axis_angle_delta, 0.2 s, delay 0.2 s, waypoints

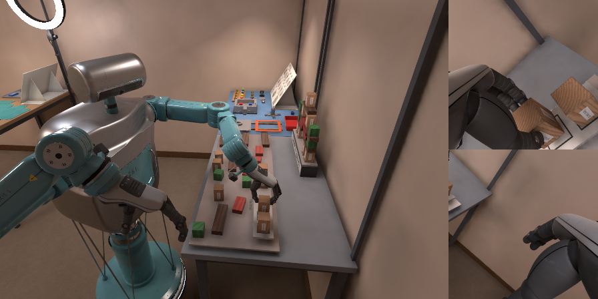R 453 -371 332, 1 0 -100, 98 20 0, 96, tips 15 -12 123, 21 106 124, 4 106 125. L 629 24 109, -1 0 -100, -99 -16 1, 35, tips 15 -22 124, 21 -72 125, 4 -72 125. Base. Camera 698 -674 729, -25 82 -51, 96 28 -3

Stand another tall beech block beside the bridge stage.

right position: 0.1 0.1 0.0
left position: 0.0 0.0 -0.2; rotation: 0.45 -0.54 -0.71 0.6; gripper: 2.0; thumb: 0.1 -1.4 -0.3; index: 0.0 0.9 -0.2; middle: 0.0 0.5 -0.2
base: 0.0 0.0 0.0
